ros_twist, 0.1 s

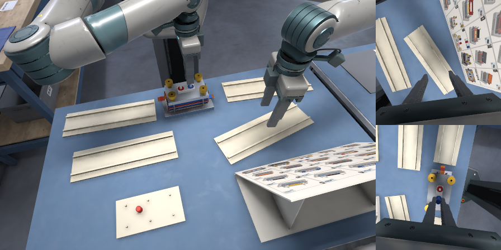R 349 78 142, 0 0 -100, -98 -21 0, 15. L 497 312 130, 0 0 -100, 100 2 0, 68. Base. Camera 861 98 603, -57 -4 -82, 0 100 -5

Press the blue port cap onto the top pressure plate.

right_twist: {linear: {x: 0.000, y: 0.000, z: 0.000}, angular: {x: 0.00, y: 0.00, z: 0.00}}
right_gripper: {position: 0.000}
left_twist: {linear: {x: 0.000, y: 0.000, z: 0.000}, angular: {x: 0.00, y: 0.00, z: 0.00}}
left_gripper: {position: 0.068}
cmd_vel: {linear: {x: 0.000, y: 0.000}, angular: {z: 0.00}}
